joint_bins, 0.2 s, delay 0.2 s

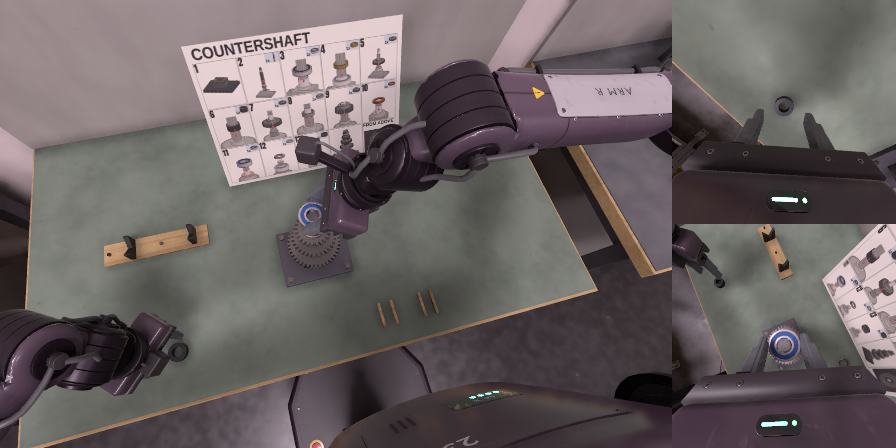R joints 91 29 -86 116 -65 -6 -74, 419 64 1086, 17 47 -87, 94 -35 0, 46. L joints 110 96 -133 126 -71 -15 -14, 290 374 915, 0 -1 -100, 73 -68 0, 57. Torso joints 807. Base. Camera 222 103 1577, 33 -13 -94, -26 -96 5

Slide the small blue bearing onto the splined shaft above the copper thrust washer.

128 128 128 128 128 128 128 84 128 128 128 128 128 128 128 133 128 128 128 128
